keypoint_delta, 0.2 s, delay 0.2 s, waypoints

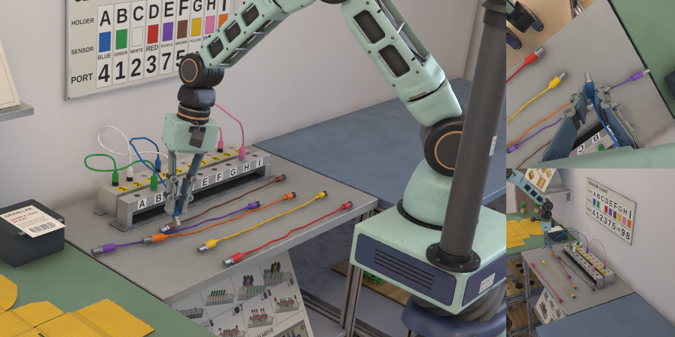R -86 750 1545, -11 99 -9, -89 -14 -44, 14. Base. Camera 855, 4 39 92, 100 -9 0

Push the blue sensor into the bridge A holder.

R503471494438482572467487579 B500500500
